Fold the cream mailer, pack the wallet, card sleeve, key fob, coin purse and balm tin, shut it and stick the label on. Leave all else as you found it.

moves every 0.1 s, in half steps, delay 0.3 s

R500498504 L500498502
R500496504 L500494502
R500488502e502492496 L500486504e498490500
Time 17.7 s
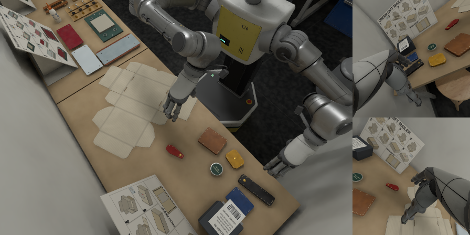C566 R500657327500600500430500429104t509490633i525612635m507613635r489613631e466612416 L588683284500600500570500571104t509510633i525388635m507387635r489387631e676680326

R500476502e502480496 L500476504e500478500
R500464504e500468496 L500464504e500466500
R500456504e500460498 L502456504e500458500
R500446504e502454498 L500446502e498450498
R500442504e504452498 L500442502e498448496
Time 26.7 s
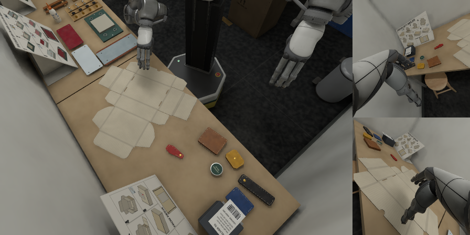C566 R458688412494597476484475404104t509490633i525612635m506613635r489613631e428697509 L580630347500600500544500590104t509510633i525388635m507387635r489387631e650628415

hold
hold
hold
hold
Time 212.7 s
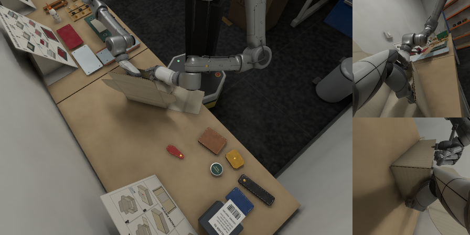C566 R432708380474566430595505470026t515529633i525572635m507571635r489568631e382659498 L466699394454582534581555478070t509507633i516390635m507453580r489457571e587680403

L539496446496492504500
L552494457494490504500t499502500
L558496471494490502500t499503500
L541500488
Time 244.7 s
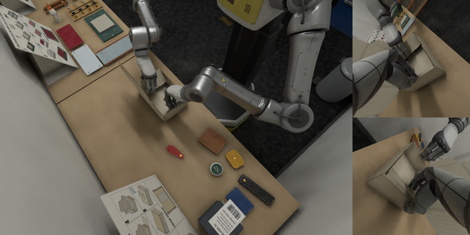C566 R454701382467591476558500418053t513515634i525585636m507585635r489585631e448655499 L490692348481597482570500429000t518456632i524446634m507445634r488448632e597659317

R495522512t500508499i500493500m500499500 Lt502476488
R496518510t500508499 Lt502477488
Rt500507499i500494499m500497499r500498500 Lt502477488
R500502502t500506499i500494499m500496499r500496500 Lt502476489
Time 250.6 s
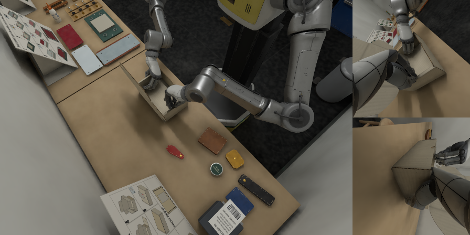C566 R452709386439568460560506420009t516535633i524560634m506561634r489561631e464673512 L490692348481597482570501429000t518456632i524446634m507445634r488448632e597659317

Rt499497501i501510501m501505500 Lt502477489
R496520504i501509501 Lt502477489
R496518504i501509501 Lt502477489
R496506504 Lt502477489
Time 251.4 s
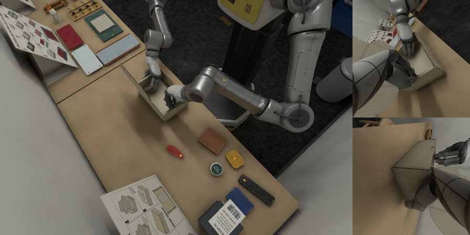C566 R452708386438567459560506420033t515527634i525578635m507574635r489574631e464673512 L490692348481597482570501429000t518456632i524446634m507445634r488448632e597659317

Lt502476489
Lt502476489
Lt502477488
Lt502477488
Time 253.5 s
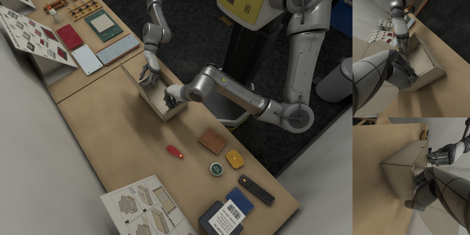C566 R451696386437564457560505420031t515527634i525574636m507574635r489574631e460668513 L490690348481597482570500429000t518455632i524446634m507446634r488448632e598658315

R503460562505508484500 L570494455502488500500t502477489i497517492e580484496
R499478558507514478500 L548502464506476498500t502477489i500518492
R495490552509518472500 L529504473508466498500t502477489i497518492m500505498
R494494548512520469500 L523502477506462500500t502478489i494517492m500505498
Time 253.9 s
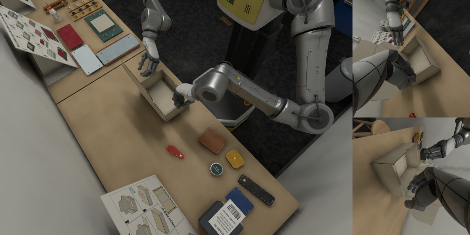C566 R452683393438566458559504420031t515527634i525574636m507574635r489574631e457661519 L502683343481596482571500430000t518454631i521444635m506448633r488447632e610652312

R496492546512520469500 L523504479506460500500t502478489
R498492548509518470500 L525502477506460500500t502478490i493515493
R496492548509518470500 L523502477506462500500t502478489
R494492548509518470500 L523502475504462500500t502478489i495518492
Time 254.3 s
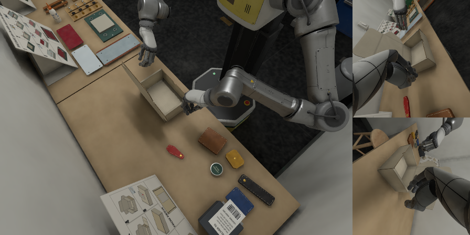C566 R451681406448580470549499413031t515527634i525574636m507574635r489574631e454651528 L510684336485597483586504449000t519451631i528447635m506450633r488445632e622654315

R494494548511518471500 L521506477506462500500t502477489i497520491
R494494548511518471500 L521506477506462500500t502477488
R494492548510520468500 L521504475506462500500t502477488
R494494548510520468500e502458530 L521502475504462500500t502477488
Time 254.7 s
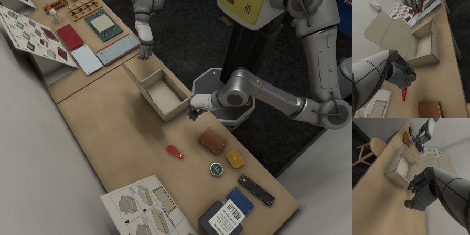C566 R451680416463591482537496407031t515527634i525574636m507574635r489574631e453642535 L515685331490598484597506475000t518451631i522443636m506450633r488445632e628659319

R494494548509518470500e505458528 L521504475504462500500t502477488
R492494548509518470500 L521506475506462500500t502477488
R494494544509516474500 L521506473506462500500t502477488
R496496536509512478500 L521508475506462500500t502477488
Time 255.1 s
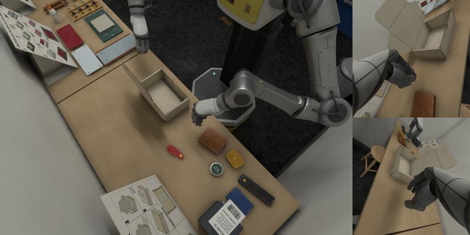C566 R450679426482598492523497403031t515527634i525574636m507574635r489574631e454633542 L519686326493599486600507502000t518451632i523443636m506450633r488445632e631664324

R499496522505508486500 L521506475504462500500t502477488
R499498510502504494500 L521508473504462500500t502477488
L519508473506462500500t502477488
L519510475506462500500t502477488
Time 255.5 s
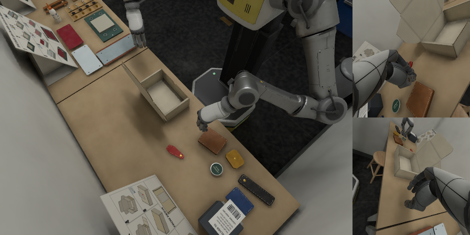C566 R449678434499600499513500401031t515527634i525574636m507574635r489574631e455625547 L523687321496599490596507529000t518451632i523443636m506450633r488445632e633668328

L519512477506462500500t502477488
R502498500 L519516477506462500500t502477488
L519518479506462500500t502477488
L517522481506462498500t502477488
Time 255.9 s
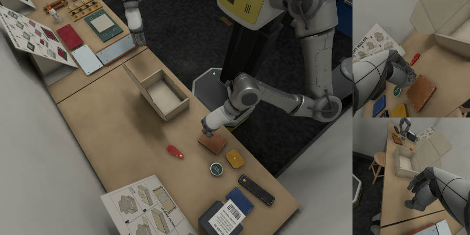C566 R449678435500600500512500401031t515527634i525574636m507574635r489574631e455625547 L528689315498600494584505554000t518451632i523443636m506450633r488445632e632673333

L513528485504468498500t502477488
L509536488502482500500t502477488
L506532494500492500500t502477488
Lt502477488
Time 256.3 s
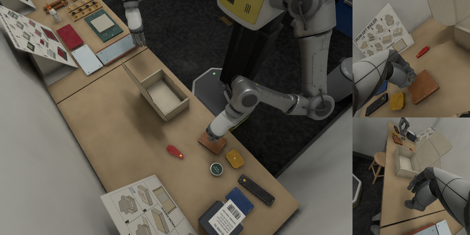C566 R449678435500600500512500401031t515527634i525574636m507574635r489574631e455625547 L531693311498600498567502575000t518451632i523443636m506450633r488445632e630678337

Lt502477488
Lt502477488
Lt502477488
Lt501482491i499516493
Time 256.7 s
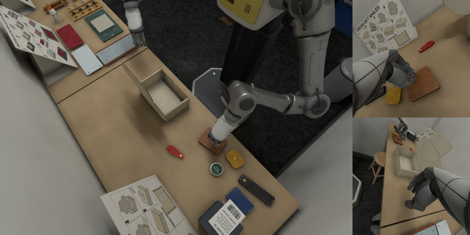C566 R449678435500600500512500401031t515527634i525574636m507574635r489574631e455625547 L532698310499600499562502578000t518451632i523443636m506450633r488445632e631680340

Lt499494498i501499500m499509490r500503497
Lt495519505i501475504m499512472r501515481
Lt492542505i494454501m500507458r501518458
Lt492549502i494459498m501496461r501507450
Lt494539497i493473495m502494480r500495465
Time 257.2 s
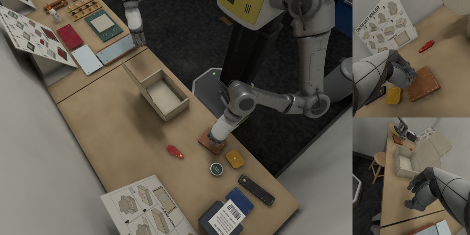C566 R449678435500600500512500401031t515527634i525574636m507574635r489574631e455625547 L532698310499600499562502578000t518454633i525436638m505458621r488452624e631680340

Lt497522496i496486496
Lm500498497r500497495
hold
L504514500t500497500i499501500r500500499
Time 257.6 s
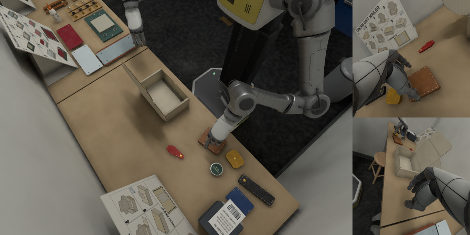C566 R449678435500600500512500401031t515527634i525574636m507574635r489574631e455625547 L532698310499600499562502578067t509507634i517393636m507455583r490457573e631680339

L506542496t500496501i500503501
L508558496t500489502i500509502m500500497r500500498
L506554498t500499500i500497499m500499500r500500501
L502538500t500495501i500501500m501500500r499500500
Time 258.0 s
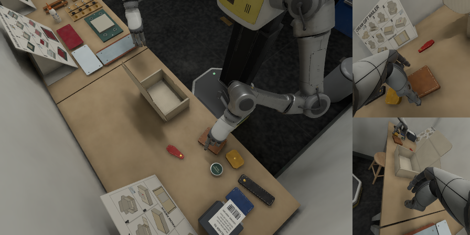C566 R449678435500600500512500401031t515527634i525574636m507574635r489574631e455625547 L532702310499600499562502578067t509507634i516394636m506453580r490457571e632680341

L502524500t500504499i500495499m500500502r500500501
L502510502m500500501
hold
Lt500503499
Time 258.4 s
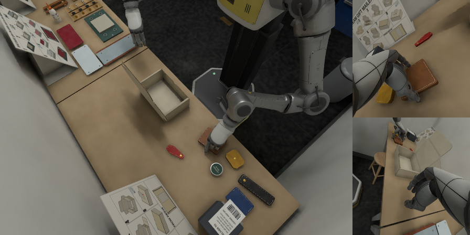C566 R449678435500600500512500401031t515527634i525574636m507574635r489574631e455625547 L532710309499600499562502578063t510503635i516395636m507453580r489457571e634682345

Lt500501500i500499500
Lt500495501i500504501m500500498r500500499
Lt500488502i500510502m500500496r500500497
Lt500480502i500517503
L502506500t500477502i500517502m500500497r500500497
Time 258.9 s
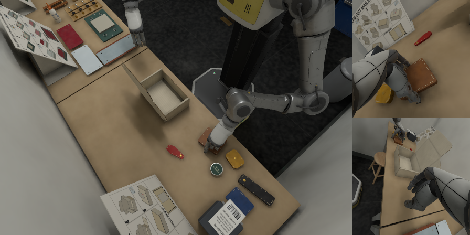C566 R449678435500600500512500401031t515527634i525574636m507574635r489574631e455625547 L532711309499600499562501578065t510505634i516393636m507453580r490457571e633682344

Lt500478501m500500497r500500497
Lt500478501i501512501m500500497r500500497
Lt500478501m500500497r500500497
L502500500t500478501m500500497r500499497
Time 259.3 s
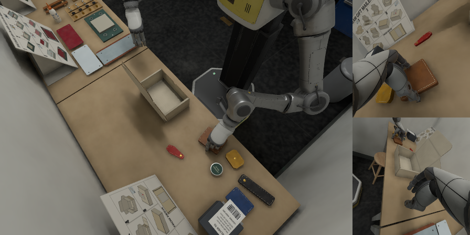C566 R449678435500600500512500401031t515527634i525574636m507574635r489574631e455625546 L533710310499600499562502578059t510503634i516402638m507453575r490457567e634682345

L502490500t500478501m500500497r500499497
L502466500t500478501m500500497r500499497
L504434500t500478502m500499497
L504432502t500478502r499499499
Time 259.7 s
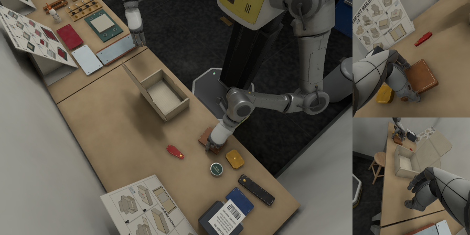C566 R449678435500600500512500401031t515527634i525574636m507574635r489574631e455625546 L533710309499600499562502578058t510502634i517403638m507453571r490456563e634682344

L504460502t500478502r499498499
Lt500478501
Lt500478501
Lt501478501
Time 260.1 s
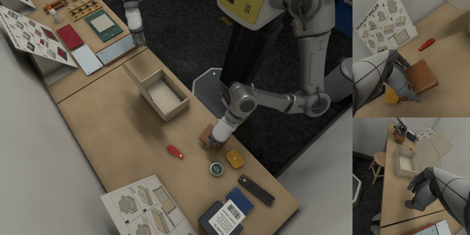C566 R449678435500600500512500401031t515527634i525574636m507574635r489574631e455625547 L533700310498600499562502578059t510502635i517403638m507452568r489455561e632680341

L498484504500506500500t501478501
L492458510500516500500t501478501
L483446517500526500500t501478502i499511501
L475452525500534500500t501478502
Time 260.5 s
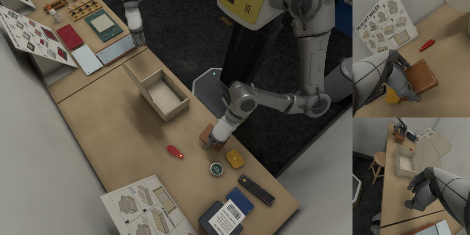C566 R449678435500600500512500401031t515527634i525574636m507574635r489574631e455625547 L533699310499600499563502577059t510502634i517403638m507452568r489453560e632680340

L468466530500538500500t501478502
L466476532500540500500t501478501
L466482534502540500500t501478501
L464486536502540502500t501478501
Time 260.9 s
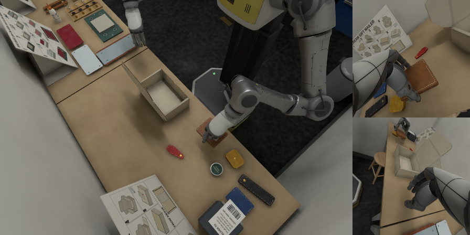C566 R449678435500600500512500401031t515527634i525574636m507574635r489574631e455625547 L527690314499600498579502562059t510502635i516403638m507452568r489453560e629675333

L464488538502540502500t501478501
L462490538500540502500t501478501
L460490538500540500500t501478501
L460490538502538500500t501478501
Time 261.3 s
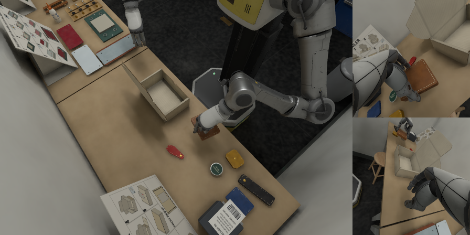C566 R449678435500600500512500401031t515527634i525574636m507574635r489574631e455625547 L520687321499600499593502538059t510502634i516403638m507452568r489453560e626671328

L460490538502538502500t501478501
L462490538502540502500t501478501
L464490538502540502500t501478502
L464492536502540500500t501478502
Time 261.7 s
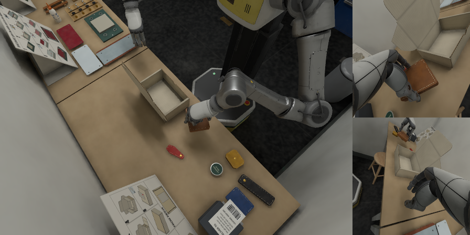C566 R449678435500600500512500401031t515527634i525574636m507574635r489574631e455625547 L513685328499600499599501514059t510502634i516402638m507452568r489453560e620668325

L462494536502540500500t501478501
L462496538500540500500t501478501
L462496538502538502500t501478501
L464496538502538502500t501478501
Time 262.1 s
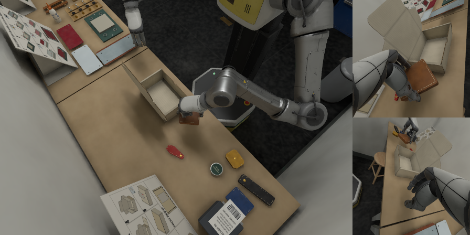C566 R449678435500600500512500401031t515527634i525574636m507574635r489574631e455625547 L504684336499600500598501482059t510502635i516402638m507452568r489453560e610664320

L464498538502540502500t501478501
L466500538500540500500t501478501
L464500538500538500500t501478501
L464498538500538500500t501478501
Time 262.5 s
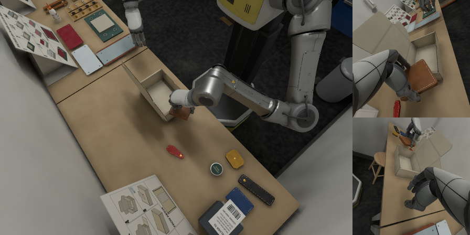C566 R449678435500600500512500401031t515527634i525574636m507574635r489574631e455625547 L496684344498600501590502456058t510502634i516402638m507452568r489453560e600661317

L464500540502538500500t501478501
L462500542502536502500t501478501
L453502552500528502500t501478501
L439502565t501478501
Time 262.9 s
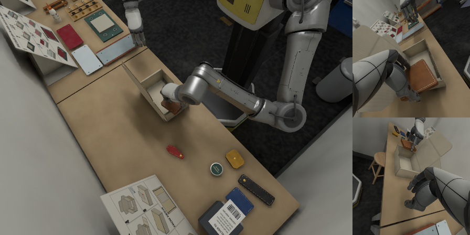C566 R449678435500600500512500401031t515527634i525574636m507574635r489574631e455625547 L488684351499600501574501433058t510502634i516402638m507452568r489453560e587658317

L436504569500504500500t501478501
L447504559t501478501
L468502536t501478501
L489500515t501478501
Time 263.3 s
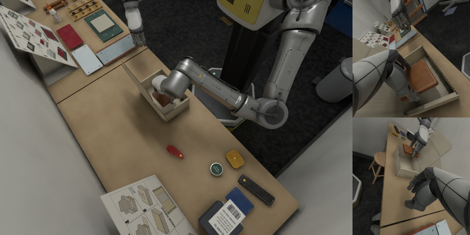C566 R449678435500600500512500401031t515527634i525574636m507574635r489574631e455625547 L476685363499600501565501424058t510501634i516402638m507452568r489453560e572657322

Lt501478501
L504498500t501478501
Lt501478501
Lt501478501
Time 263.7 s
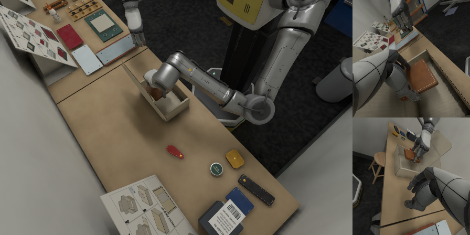C566 R449678435500600500512500401031t515527634i525574636m507574635r489574631e455625547 L471686368499600501565502424058t510501634i516402638m507452568r489453560e567658324

L504502500t501478501
L506524498t501478501
L510546497t501478501
L510560497t500478501
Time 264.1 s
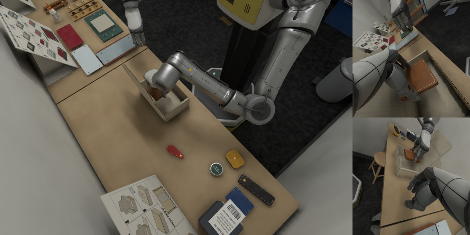C566 R449678435500600500512500401031t515527634i525574636m507574635r489574631e455625547 L471686368499600502565502424058t510501634i516402638m507452568r489453560e567658324

L510562499t500478501
L508564498t500478501
L508560498500502502500t500478501
L506550498t500478501
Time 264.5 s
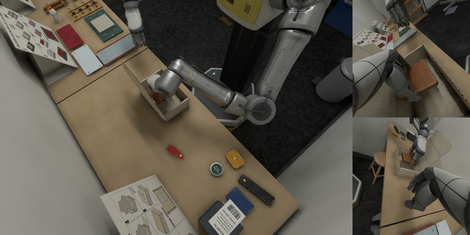C566 R449678435500600500512500401031t515527634i525574636m507574635r489574631e455625547 L472696368499600502565502424058t510501634i516402638m507452568r489453560e569662326

L506536500t500478501
L504520500t500478501
Lt500478501
Lt500478501
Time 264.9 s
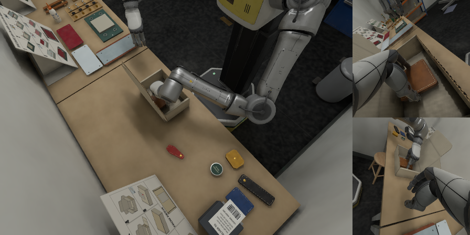C566 R449678435500600500512500401031t515527634i525574636m507574635r489574631e455625547 L473708368499600502564502423058t510501634i516402638m507452568r489453560e573667329

Lt500478501
Lt500478501
Lt500478501
Lt500478501
L504496498t500478501
Lt500478501
Lt500478501
Lt500478501
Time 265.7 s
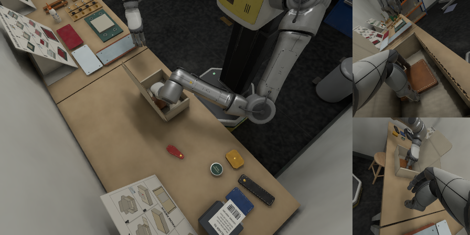C566 R449678435500600500512500401031t515527634i525574636m507574635r489574631e455625547 L473709368499600502564502423058t510501634i516402638m507452568r489453560e573668329

Lt500478501
Lt500489501i500505501
Lt500501500i500499500
hold
Lt500501500
Lt500501500i500499500
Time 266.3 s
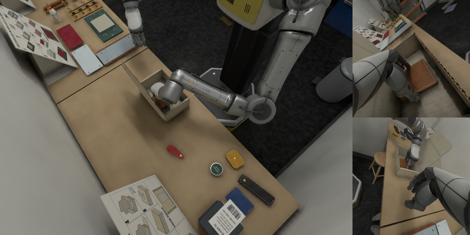C566 R449678435500600500512500401031t515527634i525574636m507574635r489574631e455625547 L473709367499600502564502423059t510501634i516401638m507452568r489453560e573667329

hold
Lt500502500
Lt499504499i500497499m500501503r500501503
Lt499504499i500493498m500501506r500501505
Lt499504499i500491498m500500506r500501506
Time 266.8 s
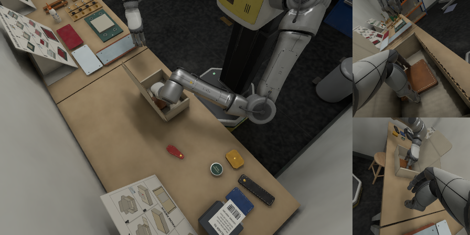C566 R449678435500600500512500401031t515527634i525574636m507574635r489574631e455625547 L473709368499600502564502423063t510505634i516400638m507452568r489453560e573667329

Lt500502500i500490498m500500506r501501505
Lt500501500m500500505r501502504
Li500496499m500500504r500502504
hold
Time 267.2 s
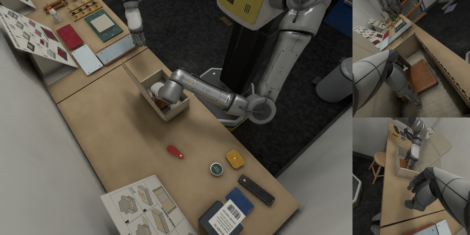C566 R449678435500600500512500401031t515527634i525574636m507574635r489574631e455625547 L473709368499600502564502423071t509510633i516393636m507453575r489455567e573667329

Li500498500
Lm500500501
hold
hold
Lr500500501
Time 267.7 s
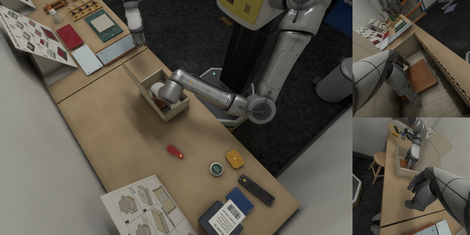C566 R449678435500600500512500401031t515527634i525574636m507574635r489574631e455625547 L473709367499600502564502423072t509510633i516389635m507453580r489457571e573667329

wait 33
L502496500
L502494500
L504492500
L504492500
hold
hold
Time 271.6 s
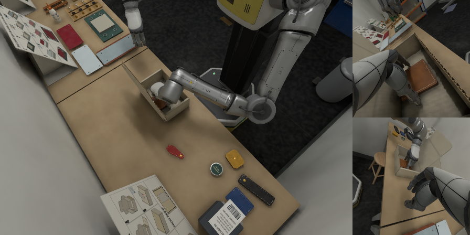C566 R449678435500600500512500401031t515527634i525574636m507574635r489574631e455625547 L473709368499600502564502423072t509510633i516389635m507453580r489457572e573667329

hold
L502472500
L502446500
L504436500
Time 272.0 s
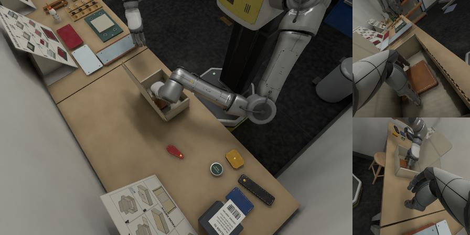C566 R449678435500600500512500401031t515527634i525574636m507574635r489574631e455625547 L474708368499600502564502423072t509510633i516389635m507453580r489457572e573667329

L506442500
L506442502
L508442502500498498500e488482491
L524436501500492498500
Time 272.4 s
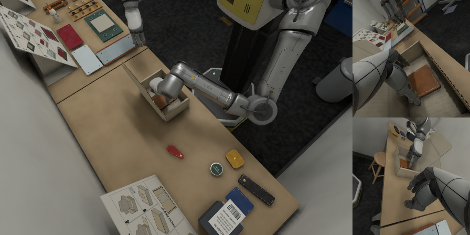C566 R449678435500600500512500401031t515527634i525574636m507574635r489574631e455625547 L474697368498600501564502424072t509510633i516389635m507453580r489457572e572663326

L542432494500486500500
L555446479500474500500
L556468465502464500500
L554486455502460498500
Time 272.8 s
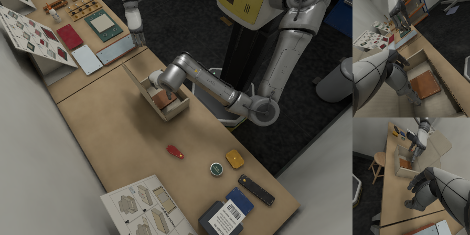C566 R449678435500600500512500401031t515527634i525574636m507574635r489574631e455625547 L478684368499600501568502427072t509510633i516389635m507453580r489457572e574660322

L553492451500460498500
L553494451500460500500
L553494451500458500500
L549494448500458500500e560514501
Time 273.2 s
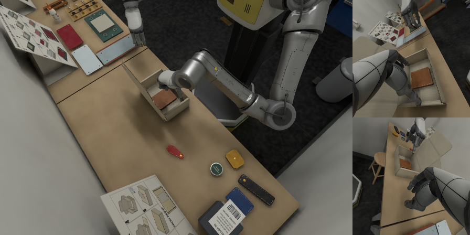C566 R449678435500600500512500401031t515527634i525574636m507574635r489574631e455625547 L488680361498600501583502445072t509510633i516389635m507453580r489457572e584661320

L547494446498460500500e554512505
L545498446498460498500
L543498444500460498500
L543500442500458500500
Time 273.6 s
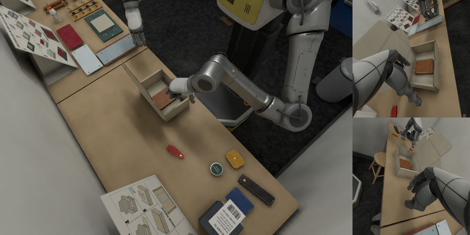C566 R449678435500600500512500401031t515527634i525574636m507574635r489574631e455625547 L497679351498600501596503472072t509510633i516389635m507453580r489457572e598663319

L541502442498460500500
L541502440498460500500
L539502440498458500500
L537502440500458498500
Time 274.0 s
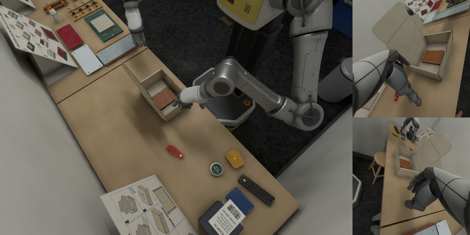C566 R449678435500600500512500401031t515527634i525574636m507574635r489574631e455625547 L507679337498600501600502504072t509510633i516389635m507453580r489457572e612665321

L535502440500458498500
L535502440498460500500
L535502440498460500500
L537500440498458498500
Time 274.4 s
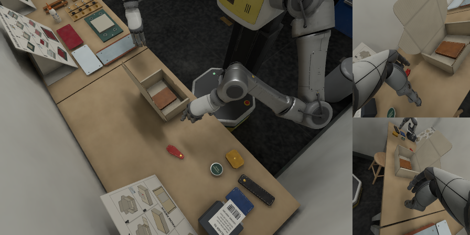C566 R449678435500600500512500401031t515527634i525574636m507574635r489574631e455625547 L515679325498600501594502533072t509510633i516389635m507453580r489457572e619666323

L537502442498458498500
L537502446498460502500
L537502450500462504500
L536502454500462504500
